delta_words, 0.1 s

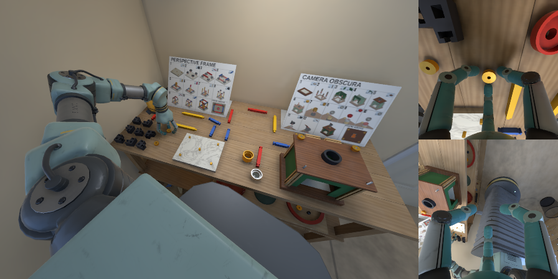R 529 276 -67, -24 96 17, -58 0 -82, 49, tips 0 -33 147, 28 16 147, -28 16 146. L -232 584 554, 0 100 0, -21 0 98, 37, tips 0 26 147, 23 -14 147, -23 -13 147. Base. Head 35 50. Camera 599, 0 77 64, 100 0 0

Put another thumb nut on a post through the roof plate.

R right 0 open 1t500501500i500500500m500500500 L right 0 close 14t500497499i495503498m505503498 B500500500
